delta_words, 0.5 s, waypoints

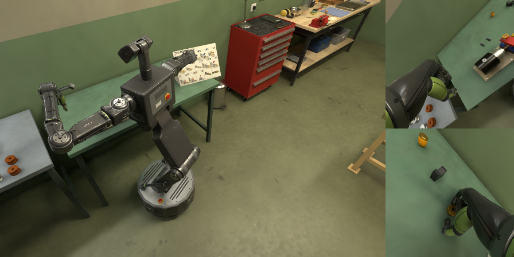R -331 1144 1732, -1 100 0, -80 -1 60, 26, tips 16 18 106, 16 75 107, 6 44 74, -10 40 66, -22 39 59. L -744 823 994, 0 100 0, 49 0 -87, 13, tips 15 -27 124, 15 -67 125, 6 -43 74, -10 -40 66, -21 -39 59. Base. Camera 1980, 0 71 71, 100 0 0

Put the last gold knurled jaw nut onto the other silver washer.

R right 0 tipaway 0 close 7t501505500i500496501m500500499r500500500l500500500 L away 1 tipaway 0 close 1t500500500i500500500m500500500r500500500l501500499 B500500500
